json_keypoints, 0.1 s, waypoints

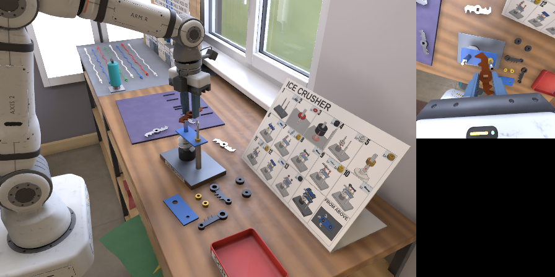R 498 71 219, 1 1 -100, 49 -87 0, 27. Camera 266 -694 643, 29 79 -54, 94 -35 0
{"arm": {"points": [497.0, 70.6, 339.2, 486.8, 91.6, 219.3, 509.8, 51.0, 219.3]}}

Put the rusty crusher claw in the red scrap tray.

{"arm": {"points": [499.2, -28.8, 337.5, 493.0, -22.0, 217.5, 507.3, -36.0, 217.6]}}
